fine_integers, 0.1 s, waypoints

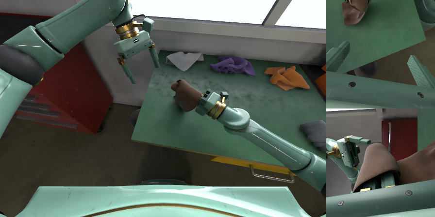R 479 -84 929, 62 79 6, 18 -7 -98, 5. L 522 66 983, -29 -31 -91, -73 68 0, 109. Base. Head 0 57. Camera 169 0 1280, 54 0 -84, 0 -100 0
47868,-8415,92854,-15068,3673,-6777,505,52222,6558,98296,10864,-25036,2398,10881,0,0,0,9,9990

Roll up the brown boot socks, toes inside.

47868,-8415,92454,-14712,4928,-5281,0,52211,6500,98259,10876,-25059,2373,10881,13,47,1,37,9974
